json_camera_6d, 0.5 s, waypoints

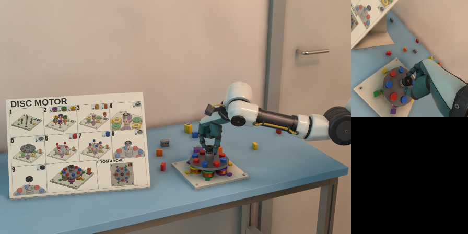R 110 95 1719, -1 93 36, -62 -29 73, 19, tips 13 24 124, 17 72 126, 7 45 69, -10 42 61, -21 41 56. Base. Camera 781, -1 -94 -35
{"arm": {"position": [0.110, 0.095, 1.719], "rotation": [-0.783, 0.213, -0.584, -0.622, -0.287, 0.729], "gripper": 0.019, "thumb": [0.013, 0.024, 0.124], "index": [0.017, 0.072, 0.126], "middle": [0.007, 0.045, 0.069], "ring": [-0.010, 0.042, 0.061], "little": [-0.021, 0.041, 0.056]}, "base": [0.000, 0.000, 0.000]}

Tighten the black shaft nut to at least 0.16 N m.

{"arm": {"position": [0.110, 0.095, 1.719], "rotation": [-0.783, 0.213, -0.584, -0.621, -0.287, 0.729], "gripper": 0.000, "thumb": [0.004, 0.041, 0.124], "index": [0.026, 0.054, 0.124], "middle": [0.007, 0.045, 0.068], "ring": [-0.010, 0.042, 0.061], "little": [-0.022, 0.041, 0.055]}, "base": [-0.001, 0.000, 0.000]}
